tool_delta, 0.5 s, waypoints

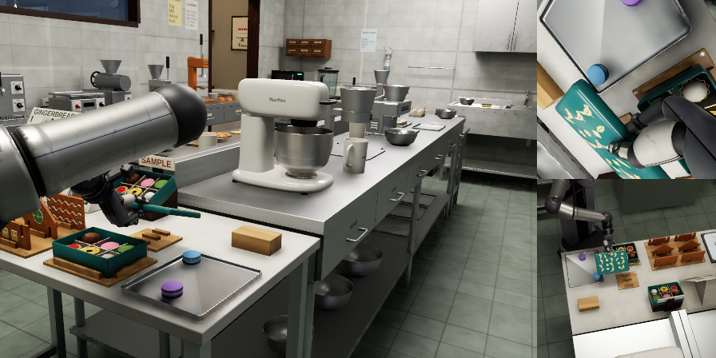R -255 314 953, 47 10 88, -1 99 -12, 0, tips 12 31 104, 17 43 106, 4 44 104, -11 43 102. Base. Camera 441, 1 25 97, 100 -4 0

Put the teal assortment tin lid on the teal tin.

R423518422498499498500t501515494i500491496m500498499r500499500 B500500500
